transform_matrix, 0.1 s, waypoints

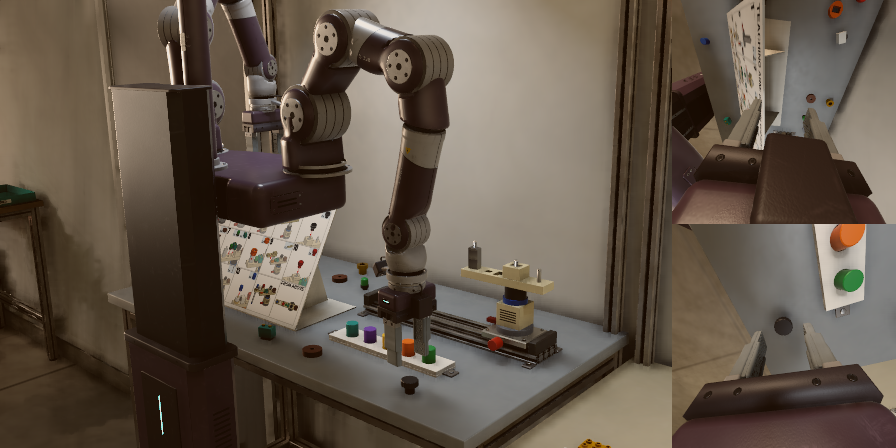R 55 -406 74, 1 0 -100, 99 -13 1, 54. L 295 245 322, 0 0 -100, 100 -8 0, 62. Base. Camera -907 -1213 623, 68 69 -24, 71 -71 -3
right matrix: 0.126 0.992 0.010 0.055 0.992 -0.126 0.005 -0.406 0.006 0.010 -1.000 0.074; gripper: 0.054
left matrix: 0.082 0.997 -0.001 0.295 0.997 -0.082 -0.001 0.245 -0.002 -0.001 -1.000 0.322; gripper: 0.062
base: 0.000 0.000 0.000

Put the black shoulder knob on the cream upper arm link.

right matrix: 0.120 0.993 0.003 0.052 0.993 -0.120 0.002 -0.405 0.002 0.003 -1.000 0.057
left matrix: 0.087 0.996 -0.005 0.295 0.996 -0.087 -0.006 0.245 -0.006 -0.005 -1.000 0.322
